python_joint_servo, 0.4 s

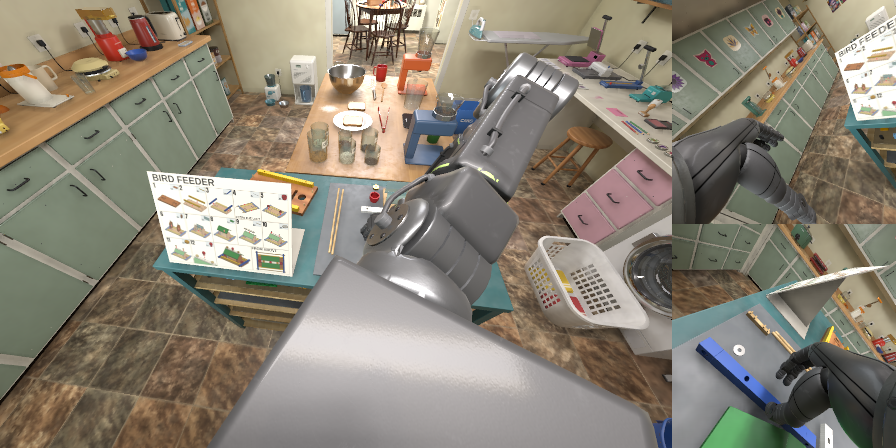R joints 32 108 -109 110 66 22 -6, 190 -492 65, 4 -9 -100, 92 39 0, 30, tips 13 17 104, 20 60 105, 6 59 105, -8 34 55, -18 33 50. L joints 92 62 -96 125 44 -56 64, 532 171 312, 25 -7 -97, -93 25 -26, 81, tips 13 10 103, 18 -89 104, 3 -90 105, -11 -90 102, -24 -88 86. Torso joints 873. Base. Head -60 52. Camera 90 -66 676, 31 -53 -79, -87 -50 0
right.servo_j([0.563, 1.885, -1.894, 1.919, 1.146, 0.390, -0.096])
right.gripper.move(0.030)
right.move_thumb(0.013, 0.017, 0.104)
right.move_index(0.020, 0.060, 0.105)
right.move_middle(0.006, 0.059, 0.105)
right.move_ring(-0.008, 0.034, 0.055)
right.move_little(-0.018, 0.033, 0.050)
left.servo_j([1.613, 1.074, -1.670, 2.177, 0.759, -0.973, 1.119])
left.gripper.move(0.081)
left.move_thumb(0.013, 0.010, 0.103)
left.move_index(0.018, -0.089, 0.104)
left.move_middle(0.003, -0.090, 0.105)
left.move_ring(-0.011, -0.090, 0.102)
left.move_little(-0.024, -0.088, 0.086)
torso.move(0.873)
base.move(0.000, 0.000, 0.000)
head.move(-1.046, 0.907)

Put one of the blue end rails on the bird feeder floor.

right.servo_j([0.651, 1.868, -1.989, 1.943, 1.318, 0.386, -0.311])
right.gripper.move(0.025)
right.move_thumb(0.013, 0.022, 0.104)
right.move_index(0.020, 0.056, 0.105)
right.move_middle(0.006, 0.057, 0.105)
head.move(-1.044, 0.907)
